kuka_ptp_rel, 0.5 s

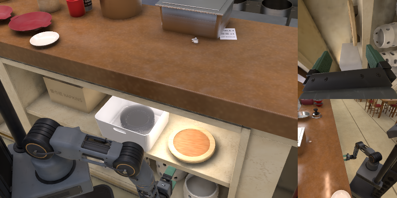R joints 29 94 79 106 88 96, 526 -50 537, 71 71 0, 0 0 -100, 94. Torso joints 365. Camera 243 -810 1705, 20 73 -65, 95 -31 -6

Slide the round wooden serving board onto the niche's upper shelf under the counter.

END
